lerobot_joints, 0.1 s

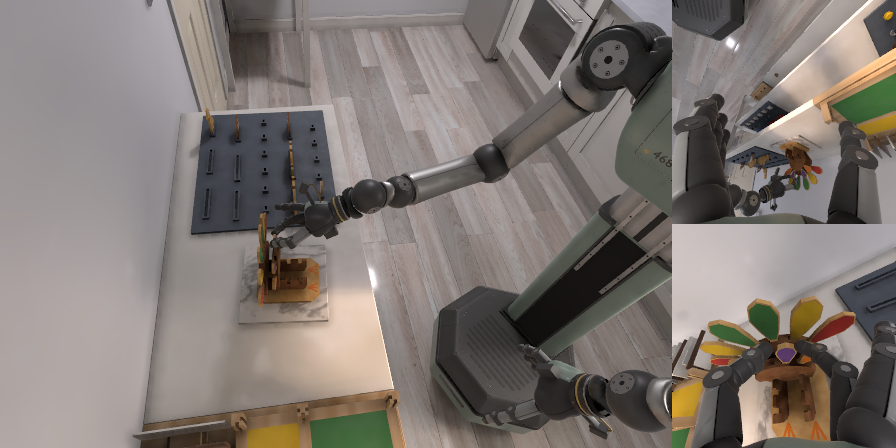R joints 11 16 4 90 6 -39 129, 718 -446 164, 85 -30 -43, -47 -80 -37, 26, tips 0 -23 145, 23 98 133, 0 21 147, -23 99 132. L joints 94 43 -110 112 -48 0 -9, 504 84 184, 10 -41 -91, 97 24 0, 126, tips 0 76 145, 23 -74 147, 0 -74 147, -23 -74 147. Torso joints 831. Base. Camera 909 57 954, -34 -48 -81, -85 53 4
{"right_j1.pos": 10.5, "right_j2.pos": 15.9, "right_j3.pos": 4.1, "right_j4.pos": 89.6, "right_j5.pos": 5.9, "right_j6.pos": -39.4, "right_j7.pos": 129.1, "right_grip.pos": 21, "right_thumb_x.pos": 0.0, "right_thumb_y.pos": -22.9, "right_thumb_z.pos": 144.7, "right_index_x.pos": 23.0, "right_index_y.pos": 97.6, "right_index_z.pos": 133.2, "right_middle_x.pos": 0.0, "right_middle_y.pos": 21.1, "right_middle_z.pos": 146.8, "right_ring_x.pos": -23.0, "right_ring_y.pos": 98.8, "right_ring_z.pos": 132.5, "left_j1.pos": 93.8, "left_j2.pos": 43.1, "left_j3.pos": -110.2, "left_j4.pos": 112.1, "left_j5.pos": -47.6, "left_j6.pos": -0.3, "left_j7.pos": -9.1, "left_grip.pos": 100, "left_thumb_x.pos": 0.0, "left_thumb_y.pos": 75.7, "left_thumb_z.pos": 144.9, "left_index_x.pos": 23.0, "left_index_y.pos": -74.1, "left_index_z.pos": 146.5, "left_middle_x.pos": 0.0, "left_middle_y.pos": -74.1, "left_middle_z.pos": 146.5, "left_ring_x.pos": -23.0, "left_ring_y.pos": -74.1, "left_ring_z.pos": 146.5, "t1.pos": 830.9, "forward.pos": 0.0, "left.pos": 0.0, "turn_left.pos": 0.0}

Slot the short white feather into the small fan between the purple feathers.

{"right_j1.pos": 10.6, "right_j2.pos": 15.9, "right_j3.pos": 4.1, "right_j4.pos": 89.5, "right_j5.pos": 5.9, "right_j6.pos": -39.4, "right_j7.pos": 129.1, "right_grip.pos": 21, "right_thumb_x.pos": 0.0, "right_thumb_y.pos": -22.5, "right_thumb_z.pos": 144.7, "right_index_x.pos": 23.0, "right_index_y.pos": 102.6, "right_index_z.pos": 129.2, "right_middle_x.pos": 0.0, "right_middle_y.pos": 20.8, "right_middle_z.pos": 146.7, "right_ring_x.pos": -23.0, "right_ring_y.pos": 102.8, "right_ring_z.pos": 129.4, "left_j1.pos": 93.8, "left_j2.pos": 43.1, "left_j3.pos": -110.2, "left_j4.pos": 112.1, "left_j5.pos": -47.6, "left_j6.pos": -0.3, "left_j7.pos": -9.1, "left_grip.pos": 100, "left_thumb_x.pos": 0.0, "left_thumb_y.pos": 75.7, "left_thumb_z.pos": 144.9, "left_index_x.pos": 23.0, "left_index_y.pos": -74.1, "left_index_z.pos": 146.5, "left_middle_x.pos": 0.0, "left_middle_y.pos": -74.1, "left_middle_z.pos": 146.5, "left_ring_x.pos": -23.0, "left_ring_y.pos": -74.1, "left_ring_z.pos": 146.5, "t1.pos": 830.9, "forward.pos": 0.0, "left.pos": -0.1, "turn_left.pos": 0.0}
